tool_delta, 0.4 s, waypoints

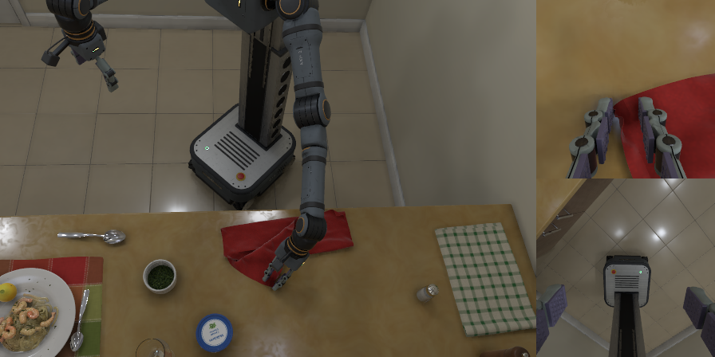R -342 890 719, 0 100 0, -75 0 66, 106. L 121 1273 324, -36 85 -39, -75 -1 67, 25. Camera 1295, 7 89 45, 100 -8 0

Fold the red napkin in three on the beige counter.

R500500500500500500501 L498505502500500500496
